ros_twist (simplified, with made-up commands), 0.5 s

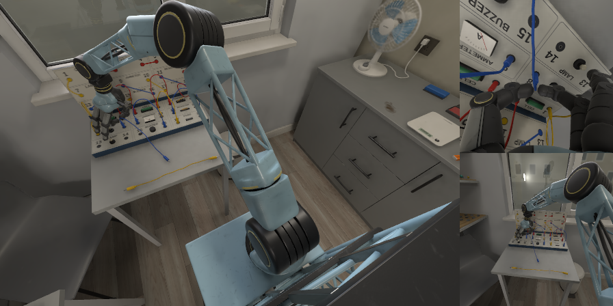R 821 329 74, 11 11 -99, -53 85 3, 6, tips 0 -17 158, 30 103 172, 0 12 160, -30 95 176. Base. Camera 6 170 692, 53 -27 -80, -46 -89 0

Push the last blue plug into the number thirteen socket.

twist: {linear: {x: -0.102, y: -0.075, z: 0.177}, angular: {x: -0.01, y: 0.10, z: 0.01}}
gripper: {position: 0.020}
thumb: {thumb_x: 0.000, thumb_y: -0.010, thumb_z: 0.000}
index: {index_x: 0.000, index_y: 0.034, index_z: -0.024}
middle: {middle_x: 0.000, middle_y: 0.016, middle_z: 0.000}
ring: {ring_x: 0.000, ring_y: 0.048, ring_z: -0.030}
cmd_vel: {linear: {x: 0.000, y: 0.000}, angular: {z: 0.000}}
